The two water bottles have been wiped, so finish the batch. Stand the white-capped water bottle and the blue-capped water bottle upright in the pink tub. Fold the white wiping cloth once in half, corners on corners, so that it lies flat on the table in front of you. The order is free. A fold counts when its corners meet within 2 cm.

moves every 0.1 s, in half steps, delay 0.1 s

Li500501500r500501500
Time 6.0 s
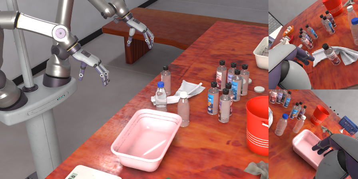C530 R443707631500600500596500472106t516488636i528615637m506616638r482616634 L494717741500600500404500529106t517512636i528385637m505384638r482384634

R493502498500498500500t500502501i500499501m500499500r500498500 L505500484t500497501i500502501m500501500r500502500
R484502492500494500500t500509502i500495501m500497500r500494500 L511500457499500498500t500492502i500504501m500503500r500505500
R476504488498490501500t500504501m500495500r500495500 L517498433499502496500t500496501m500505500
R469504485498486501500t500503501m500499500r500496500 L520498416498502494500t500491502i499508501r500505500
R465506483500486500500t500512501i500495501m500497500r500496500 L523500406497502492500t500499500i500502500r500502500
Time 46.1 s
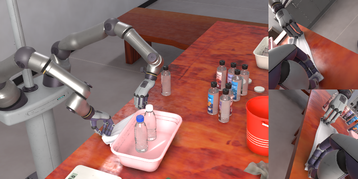C530 R446776623505600494575500566000t518549630i524564634m506567635r486571634 L495776675506600494568500574000t518451631i524436635m505434635r487431634

R502508503t503516493i499486496m500495500r500496500 L496510495t503481491i499514495m500505499r500503500
R504510505t503517492i499485495m500495499r500496500 L495510496t503480491i499515495m500505499r500503500
R504510505t503518491i499484495m500494499r500496500 L495510496t503479490i499516494r500503500
R504510505t504520490i499484494m500494498r500496500 L494512495t503478490i499517494m500506498r500503500
Rt504521490i499484494m500494498 L494512495t503478489i498518493r500503500
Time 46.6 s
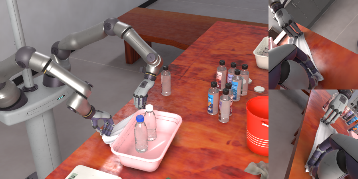C530 R447776624505600494575500566000t517550631i523562635m506562635r487565634 L494776674507600494568500574000t518450632i524436636m506439635r487435634

R502512503i499484494m500493498r500498500 L495512494t503477489m500506498
R502512503t504522489i499483493r500498500 Li498519492m500507497r500502500
Rt504523489i499482493m500492497r500498500 Lt503476488
Rt504524488r500498500 Li498520492m500507497r500502500
Rm500492497r500498500
Rt504525487i499482492m500491496
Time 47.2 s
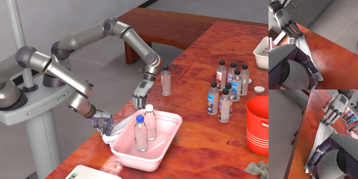C530 R448776624505600494575500566000t516550632i523561637m505561636r487560634 L493776673507600494568500574000t517450633i524436637m506440636r487440634

Lm500508497
Ri498481492r500499500 Lt504475487
hold
Li498521492m500508496r500501500
Rt505526487m500491496r500499500
Lt504474487i498521491
Rt505527486i498481491 L500514500i498521491m500508496r500501500
R500502500i498480491m500490495r500499500 L498502501t504473486
R501486502500496503500 L496484501500498500500m500509496r500501500
R502468503500494500500 L496466501500496500500i498522490r500501500
R501454502t505527486r500499500 L494454502500494500500t504473486i498523490
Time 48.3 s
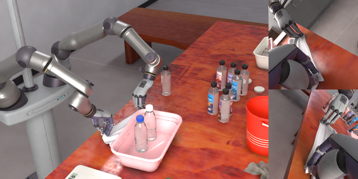C530 R448774624504600495574501567000t516551633i523561638m505560637r488557634 L493774673506600494567500574000t517450633i524436638m506440637r488442634

R498448504500494500500i498479490m500489495 L489448506500494500500
R495446506500492500500 L484446512500494500500m500510495r500501500
R490442510500492500500i498478490 L477440519500492500500t504472485
R485436514500490500500t505527485r500499500 L469434525500490500500i498524490
R482432516500490500500m500488494 L463432527500490500500
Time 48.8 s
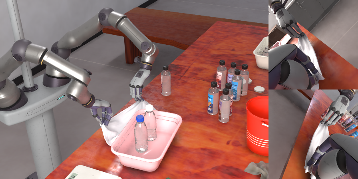C530 R447760626505600495570500571000t516551633i523561638m506561637r488556634 L489760676507600495562500578000t517450634i524436638m506440637r488443634

R482432516501490502500i498477489 L461432529500490500500
R482434516501490502500 L463434530501490502500i498524489m500511494r500501500
R480434517500490500500 L463432530501490502500
R480434517500490500500 L461432529501492502500
R479434518500490500500 L461432529500492500500m500511495
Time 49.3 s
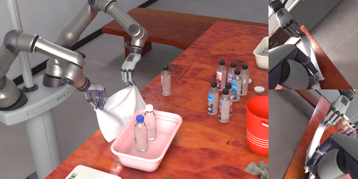C530 R442741631506600495563500578000t516551633i523561638m505560637r488555634 L479741684508600496554500584000t517450634i524436638m506441637r488444634

R481440514501492502500 L466440525498492501500
R482448513501494502500 L469450523498494501500t504471484
R492468509500496500500 L481470514501496502500
L492486506
R500500500 Lm500511494
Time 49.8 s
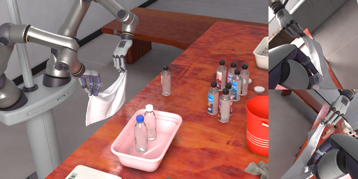C530 R437727635506600496557500582000t517551633i523561638m506560637r488555634 L470727691508600495549500587000t517450634i523437638m505441638r488444634

hold
hold
hold
hold
hold
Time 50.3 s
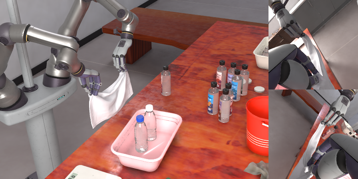C530 R437727635506600496557500582000t516551633i523561638m505560637r488555634 L470727691507600496549500587000t517450634i523436638m505441637r488444634

hold
hold
hold
hold
hold
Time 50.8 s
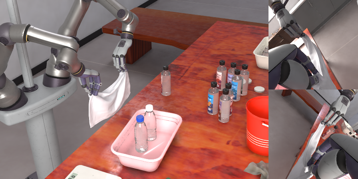C530 R437727635506600496557500582000t516551633i523561638m505560637r488555634 L470727691507600496549500587000t517450634i524436638m505441637r488444634

hold
Li498525489
hold
hold
hold
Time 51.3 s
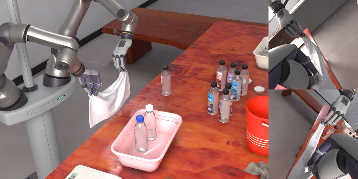C530 R437727635506600496557500582000t516551633i523561638m505560637r488555634 L470727691507600496549500587000t517450634i523437639m505441637r488444634

hold
hold
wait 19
R488516504 L490516507
R479536508 L482536516
R485548506 L488548514
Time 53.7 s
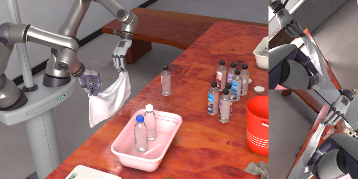C530 R436728635506600496557500582000t517551633i523561638m505560637r488555634 L469728691507600496549500587000t517450634i523437639m506441637r488444634

R497550500 L501550504
R521538485 L525538487
R544522472 L545522474
R557512466 L555512467
R558506467 L557504466
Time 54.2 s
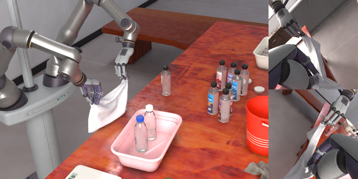C530 R439739633506600496557500582000t516551633i523561638m506560637r488555634 L473739690507600496549500587000t517450634i523437639m505441637r488444634

R557506466 L557506466
R557510466 L557510466499498498500
R555518467499504498500 L555518467
R552526469 L550526470
R547534473499504498500 L547534473
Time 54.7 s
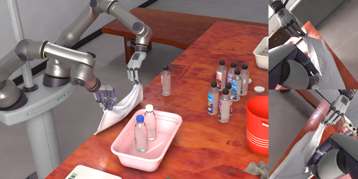C530 R455741623506600496558500582000t516551633i523561638m505560637r488555634 L488741681507600496548500588000t517450634i523437639m506441637r488444634

R541542477 L542542476
R526548485 L528546484
R511550492500498500500 L510548493
R500544500500496500500 L498544501500500500500
R494540505500496500500 L492542506
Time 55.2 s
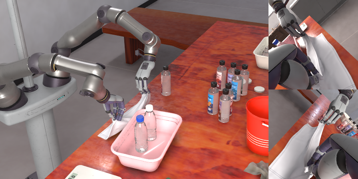C530 R463753618506600496559500581000t516551633i523561638m505560637r488555634 L497753675508600496548500588000t517450634i523436639m506441637r488444634

R494522505 L492522503
R498508501500498500500 L496508501
L500500500
hold
hold
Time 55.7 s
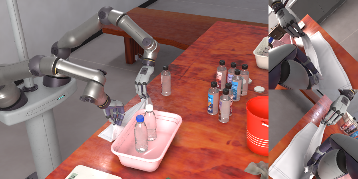C530 R462759619506600496557500582000t516551633i523561638m506560637r488555634 L496759676507600496548500588000t517450634i523436639m505441637r488444634

hold
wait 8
R489508508500504500500 L498508501500508500500
R477516517498508501500 L497516502502514499500
R471520521497508502500 L492522503503512498500
R469522523495506504500 L488522507505510496500
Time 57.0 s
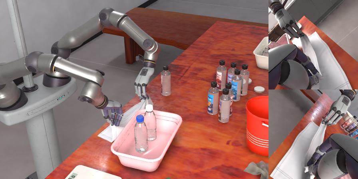C530 R459761621505600495560501580000t516551633i523561638m506560637r488555634 L496761676508600496554499584000t517450634i524436639m506441637r488444634

R471524521492504506500 L483524510508506494500
R475524521489502508500 L480524513511502492500
R479524518489500508500 L477524512513500490500
R483522517489500508500 L478522511511500492500
R490512510 L488512507
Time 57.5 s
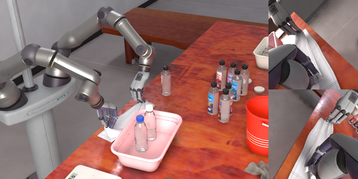C530 R452768626498599486562512578000t516552633i523561638m505560637r488555634 L491768680514599505556488582000t517450634i524436639m506441637r488444634

L495504504
hold
hold
hold
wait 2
R494510502 L496510505503500500500
